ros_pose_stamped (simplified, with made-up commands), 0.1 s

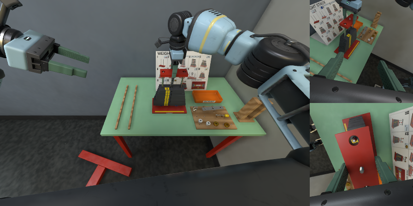R 646 -165 284, 0 -1 -100, 99 -12 0, 56. L 483 166 432, 17 -82 -54, -98 -20 0, 74. Base. Head -7 49. Camera 175 -10 588, 65 -8 -75, -12 -99 0
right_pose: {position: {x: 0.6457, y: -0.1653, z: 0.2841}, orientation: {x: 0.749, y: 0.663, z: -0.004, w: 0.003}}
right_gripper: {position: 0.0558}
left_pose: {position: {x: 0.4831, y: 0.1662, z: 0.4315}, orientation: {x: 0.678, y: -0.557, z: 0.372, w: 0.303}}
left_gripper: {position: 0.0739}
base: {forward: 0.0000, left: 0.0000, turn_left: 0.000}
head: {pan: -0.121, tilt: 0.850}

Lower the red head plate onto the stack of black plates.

right_pose: {position: {x: 0.6448, y: -0.1647, z: 0.2882}, orientation: {x: 0.749, y: 0.663, z: -0.003, w: 0.003}}
right_gripper: {position: 0.0458}
left_pose: {position: {x: 0.4821, y: 0.1665, z: 0.4318}, orientation: {x: 0.678, y: -0.557, z: 0.373, w: 0.302}}
